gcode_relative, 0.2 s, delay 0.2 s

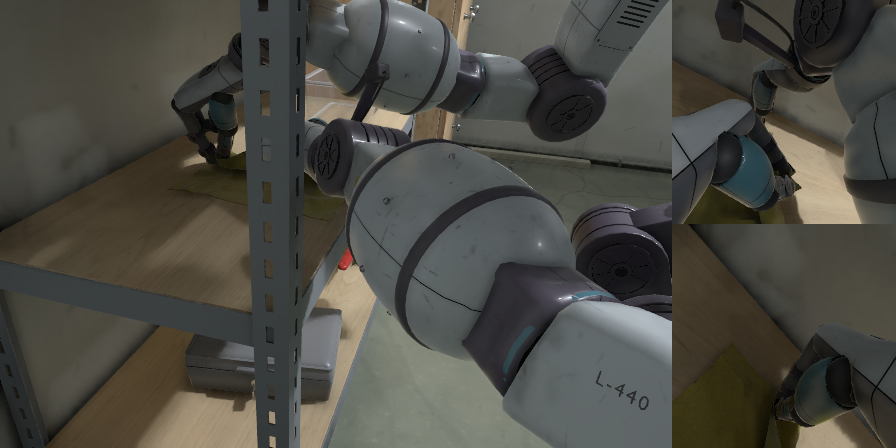R 743 -183 479, 4 -30 -95, 100 3 3, 0, tips 20 49 155, 25 67 156, 9 56 79. L 589 -190 514, 5 -93 -35, -100 -6 1, 0, tips 21 -49 153, 24 -69 155, 9 -56 79. Camera 359 517 757, 22 -86 -45, -96 -27 4

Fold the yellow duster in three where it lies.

T1 G91 G1 X-1.7 Y-11.3 Z8.7 A3.6 B-2.4 C0.4 S0.0
T2 G91 G1 X-0.8 Y-7.5 Z2.2 A-0.1 B0.0 C-0.5 S0.0
